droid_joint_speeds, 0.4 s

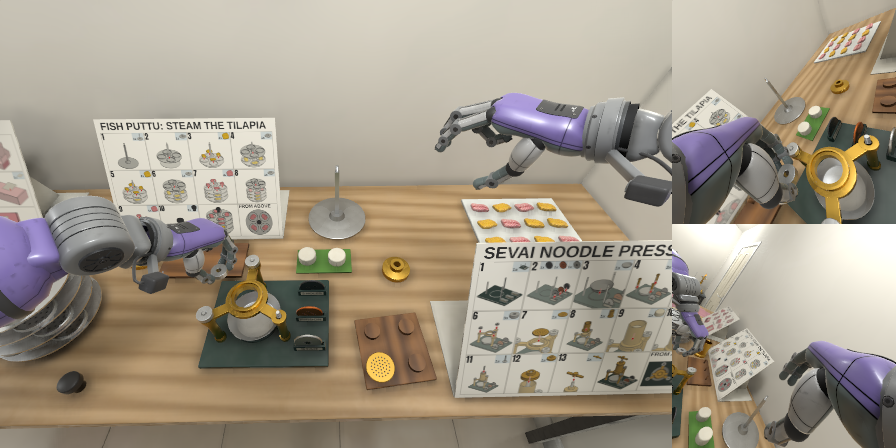R joints 33 59 -10 119 90 -52 -19, 449 -183 362, 32 38 -87, 56 66 50, 60, tips 15 10 124, 24 85 125, 7 85 125, -10 40 66. L joints 53 70 -65 122 51 -47 27, 399 212 163, 0 1 -100, -86 51 0, 20, tips 15 -28 124, 24 -64 125, 6 -62 125, -10 -43 56. Torso joints 527. Base. Head 0 48. Camera 97 0 621, 67 0 -74, 0 -100 0

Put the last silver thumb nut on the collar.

[0.00, 0.00, 0.00, 0.00, 0.00, 0.00, 0.00, 0.38, 0.000, 0.000, 0.000, 0.000, 0.000, 0.000, 0.000, 0.000, 0.000, 0.000, 0.000, 0.000, 0.01, -0.26, -0.17, 0.18, 0.14, -0.03, -0.60, 0.94, 0.000, 0.000, 0.000, 0.000, 0.000, 0.000, 0.000, 0.000, 0.000, 0.000, 0.000, 0.000, 0.000, 0.000, 0.000, 0.000, 0.00, 0.00]
